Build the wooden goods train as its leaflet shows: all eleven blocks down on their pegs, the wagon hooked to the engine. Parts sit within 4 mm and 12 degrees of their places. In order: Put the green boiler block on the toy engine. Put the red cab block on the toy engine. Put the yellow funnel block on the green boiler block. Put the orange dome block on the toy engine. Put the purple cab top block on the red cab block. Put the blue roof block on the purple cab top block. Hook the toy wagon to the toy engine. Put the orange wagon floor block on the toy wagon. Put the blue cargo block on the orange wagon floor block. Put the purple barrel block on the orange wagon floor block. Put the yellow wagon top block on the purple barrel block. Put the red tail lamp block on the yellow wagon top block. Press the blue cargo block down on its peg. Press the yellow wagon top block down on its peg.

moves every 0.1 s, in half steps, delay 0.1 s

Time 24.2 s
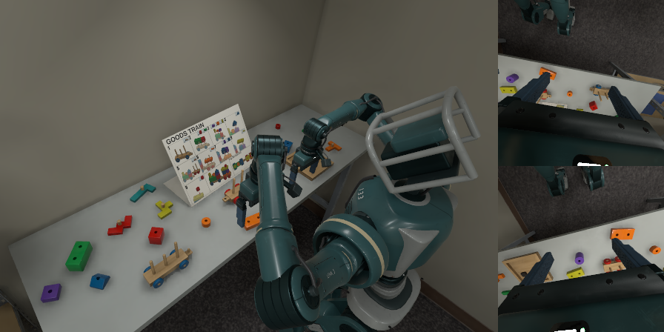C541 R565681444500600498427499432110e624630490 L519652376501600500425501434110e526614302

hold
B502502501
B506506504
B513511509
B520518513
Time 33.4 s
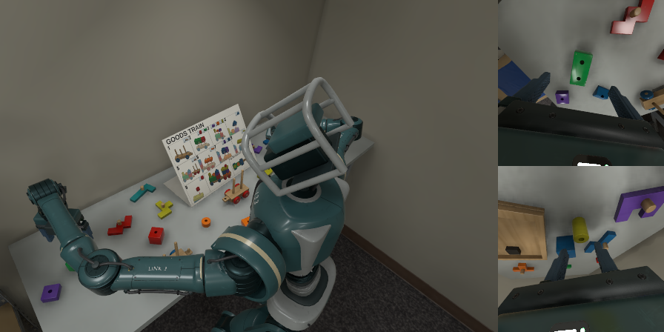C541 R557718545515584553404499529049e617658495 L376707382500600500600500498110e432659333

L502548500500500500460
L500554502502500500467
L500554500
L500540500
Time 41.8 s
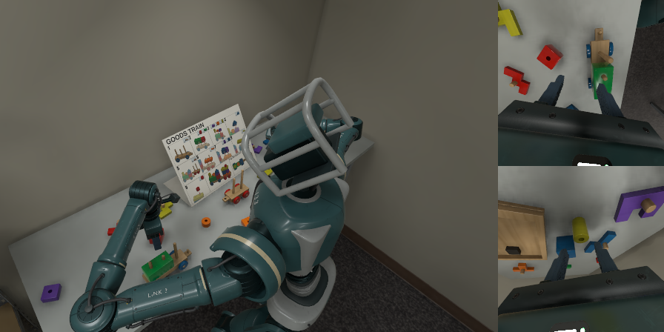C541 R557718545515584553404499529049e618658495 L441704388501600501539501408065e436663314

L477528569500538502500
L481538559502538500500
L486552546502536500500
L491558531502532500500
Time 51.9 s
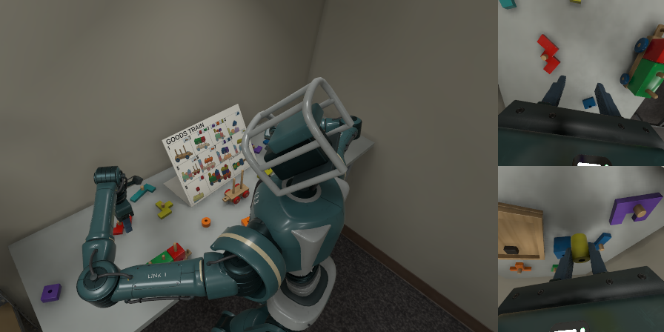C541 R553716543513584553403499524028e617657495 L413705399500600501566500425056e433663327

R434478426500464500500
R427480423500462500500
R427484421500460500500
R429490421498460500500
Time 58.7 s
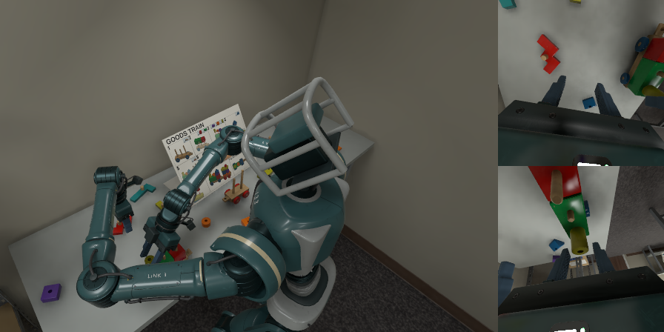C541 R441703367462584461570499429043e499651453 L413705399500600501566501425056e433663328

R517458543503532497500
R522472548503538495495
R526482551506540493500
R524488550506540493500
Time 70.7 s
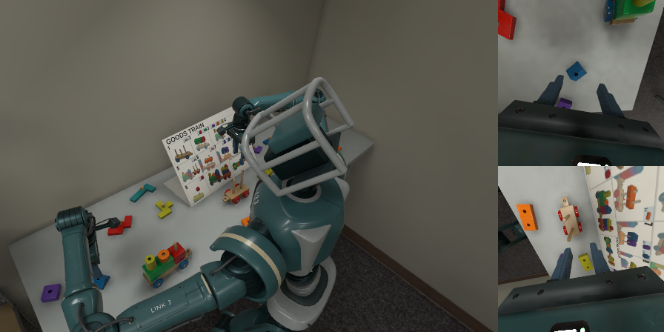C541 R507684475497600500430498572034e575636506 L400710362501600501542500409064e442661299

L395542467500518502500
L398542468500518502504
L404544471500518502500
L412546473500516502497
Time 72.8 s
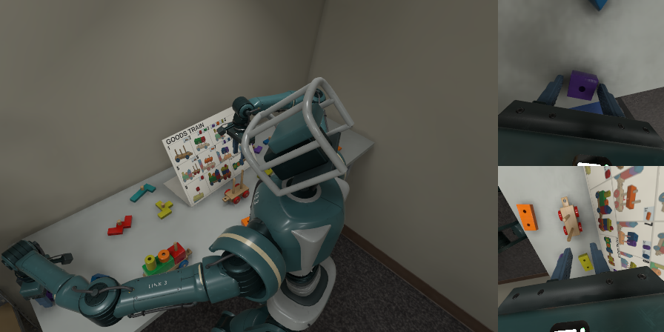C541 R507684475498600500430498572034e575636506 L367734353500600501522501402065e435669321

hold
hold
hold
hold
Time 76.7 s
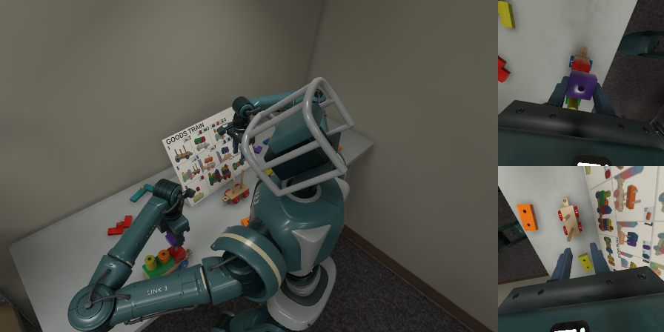C541 R507684475498600500430498572034e575636506 L458700383500600501568501427044e436660313

L497518503
L497522503e500502498
L500520502
L500518500
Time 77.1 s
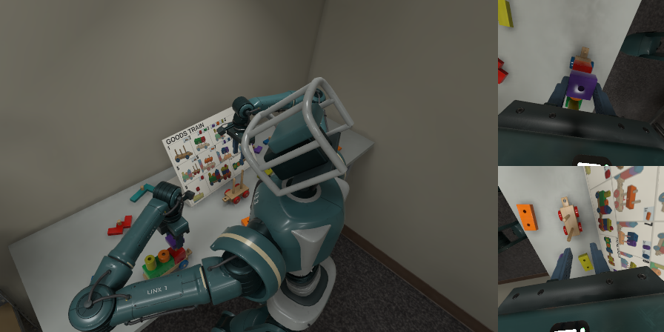C541 R507684475498600500430498572034e575636506 L457703384500600501569501428044e436661313

L500516500
L498510500
hold
hold
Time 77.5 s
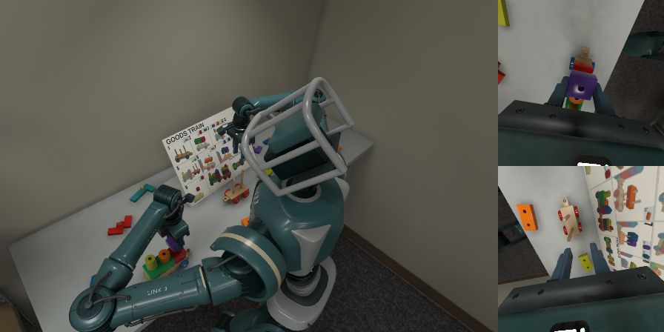C541 R507684475498600500430498572034e575636506 L457706384500600501569501428044e436662313

hold
L500518500
L500534500
L502540500
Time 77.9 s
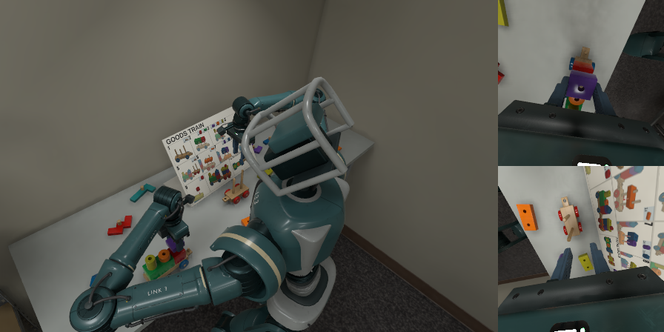C541 R507684475497600500430498572034e575636506 L457708384500600501569501428044e436663312

L502530500500500500514
L502518500
hold
hold
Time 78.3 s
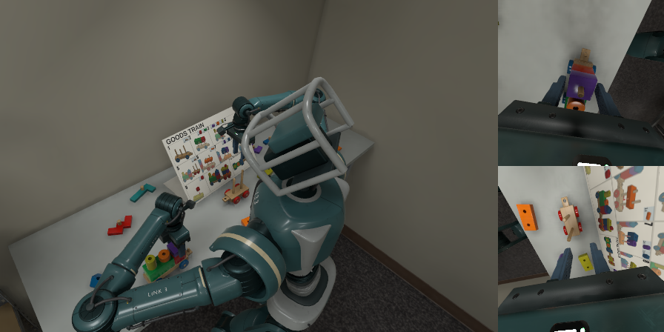C541 R507684475498600500430498572034e575636506 L457714384500600501569501428058e437666312

L500500500
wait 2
R497512483 L500480500
R494524462 L496456499500498500504
R487542444 L480430496500492500500
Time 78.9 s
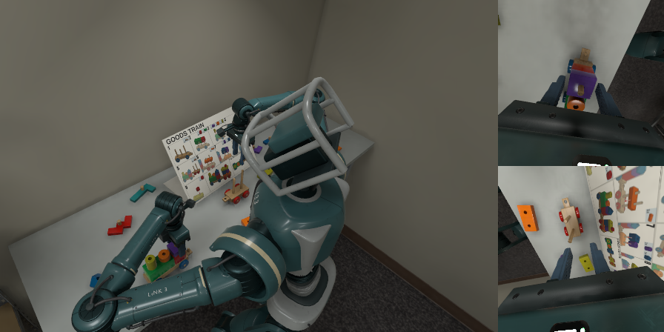C541 R507686473498600500430498572034e574636506 L457711384500600501569501428059e437665312

R485550437 L462422488498484500500
R489550448 L435436478500480500500
R495540468 L413462469500478500500
R499524485 L399484464500476500500
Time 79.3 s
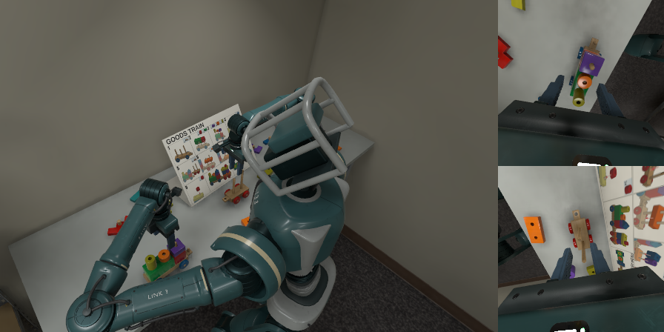C541 R504695462498600500430498572034e565637506 L447697381500600501577501436062e437659309

R499510496 L400500462500476500505
L400512460500478502500
L398522460500478502500
L398530462500476500500
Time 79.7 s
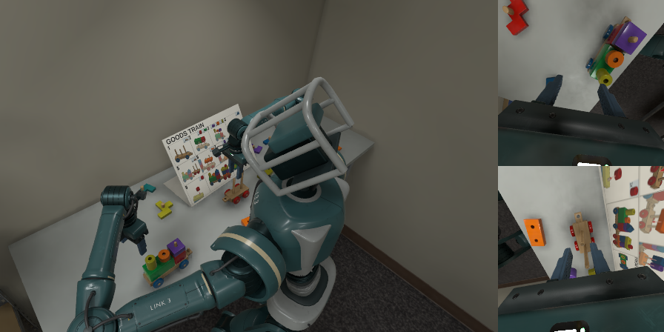C541 R504698461498600500430498572034e563638506 L426698372500600501586501450067e440659301

L401538464500476500500
L409554468500476502500e500506500
Re500494498 L420568471500478502500
L440578477500478502503
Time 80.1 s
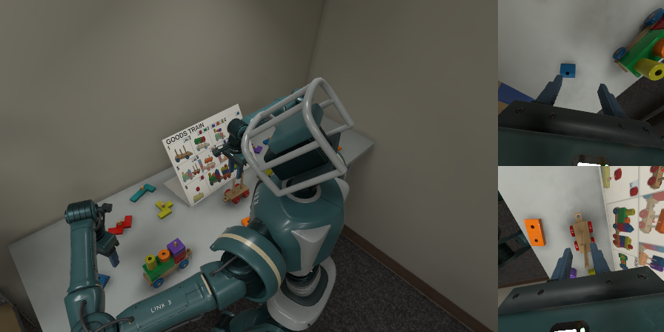C541 R504698461497600500430498572034e563638506 L407707365500600501594500466067e442660299

L464580486500480502500
L482572496500484502500
L492556500500490502495
L498530502
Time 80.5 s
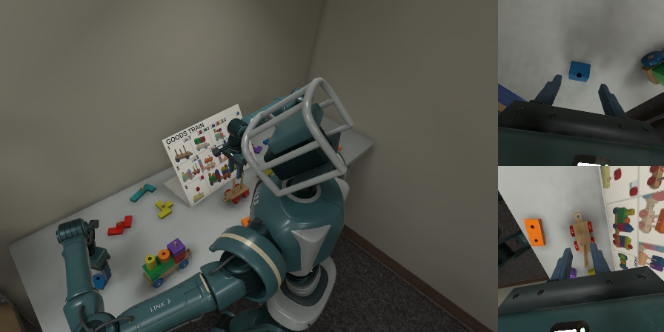C541 R504698461497600500430498572034e563637506 L400722362500600501598500478070e442664300

L500510500500498500500
hold
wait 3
L500518502
L497536503
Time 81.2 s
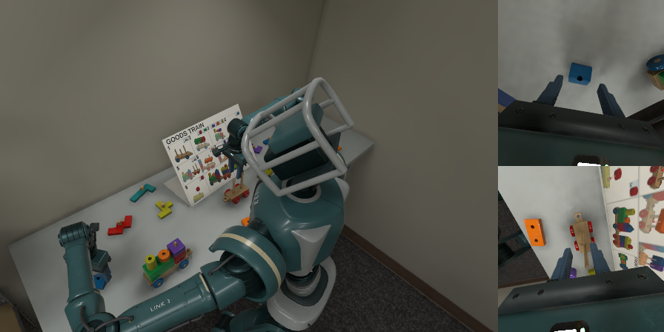C541 R504698461498600500430498572034e563637506 L400724362500600500598501479065e441665300

L497546503
L499540506
L500526502
hold
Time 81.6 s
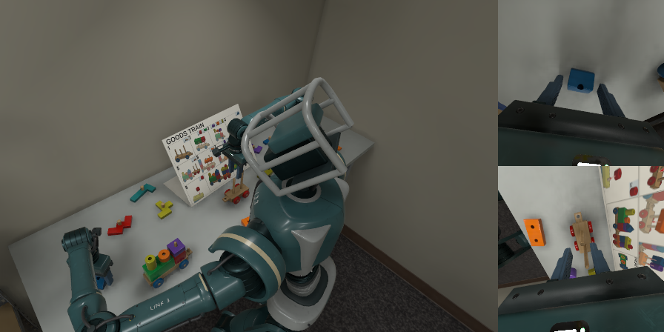C541 R504698461498600500430498572034e563637506 L399732363500600500598500479065e441668302

hold
L500500500500500500470
hold
hold
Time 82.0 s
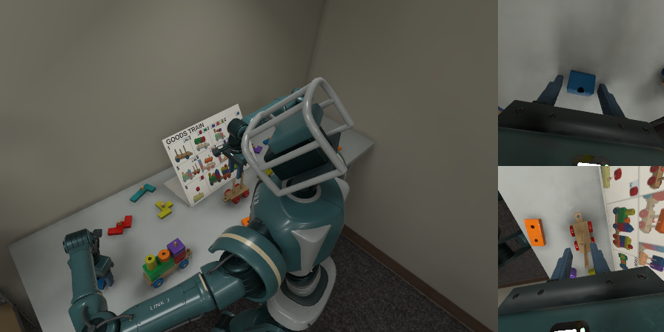C541 R504698461498600500430498572034e563637506 L399734363500600500598501479064e441668302

hold
hold
hold
L500496500
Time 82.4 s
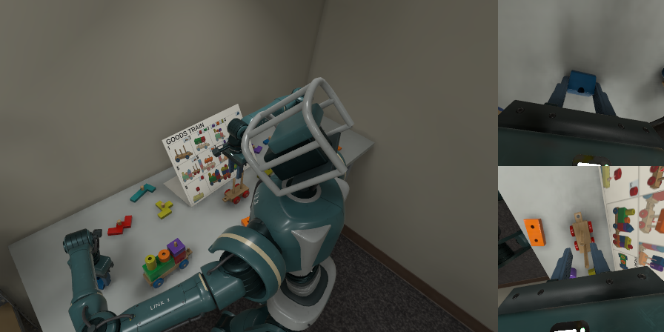C541 R504698461498600500430498572034e563637506 L399734363500600500598500479044e441668302

L500480500
L500462500
L498452500
L498456500
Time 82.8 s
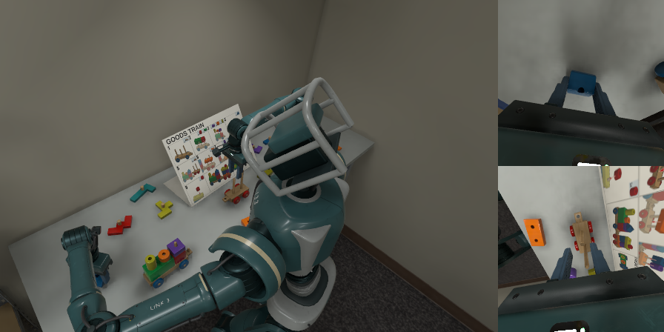C541 R504698461498600500430498572034e563637506 L399729363499600501598501479044e441667301

L498474500
L500490502
hold
hold
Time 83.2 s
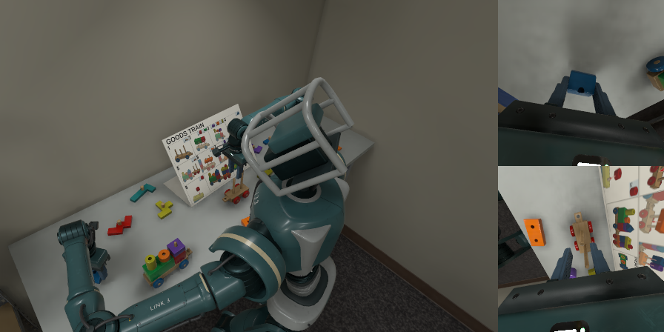C541 R504698461498600500430498572034e563637506 L399724363500600500598500479044e441665301

L500480500500504500500
L504456501500510500500
L520432502500516500500
L539420508500520500500
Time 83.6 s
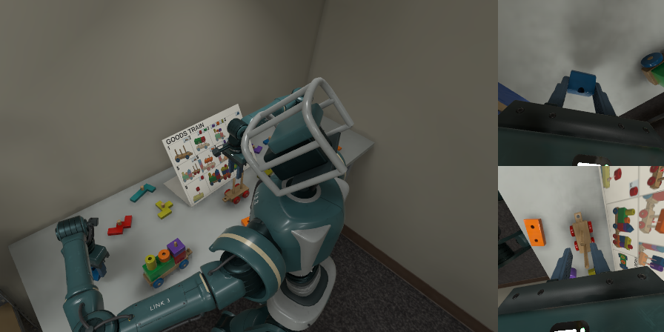C541 R504698461498600500430498572034e563637506 L399718363500600501597501475044e441664301

L560420517500522500500
L578432527500524500500
L593450534500526498500
L602466538500526498500
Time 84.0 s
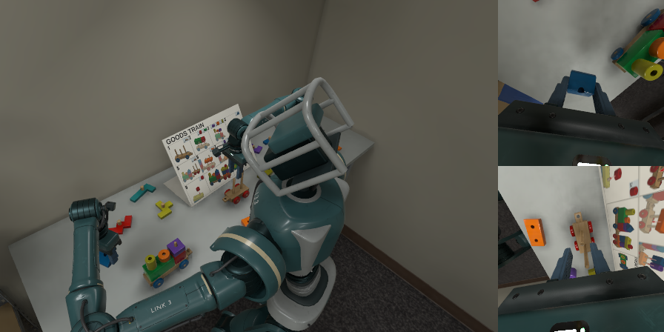C541 R504698461498600500430498572034e563637506 L413703368499600501591502459044e442660299

L604478541500526498500
L603484543500526498500e487490522
L602486538498524498500e485490532
L603488536498524498500
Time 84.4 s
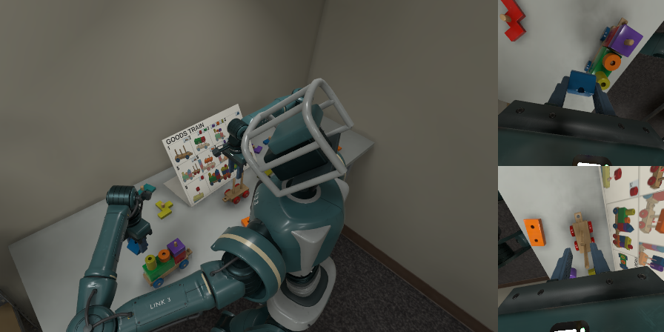C541 R504698461498600500430498572034e563637506 L434698376499600501582501443044e440658302

L599498536500524498500
L589510531500522498500
L569516523500518498500
L544520514500512498500
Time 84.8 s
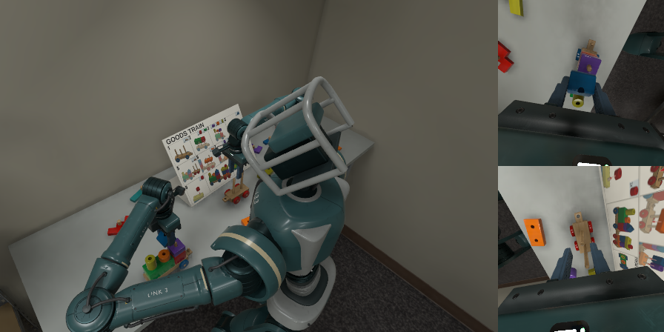C541 R504698461498600500430498572034e563637506 L453698383500600501572501430044e436658310

L521516507
L508506502
hold
hold
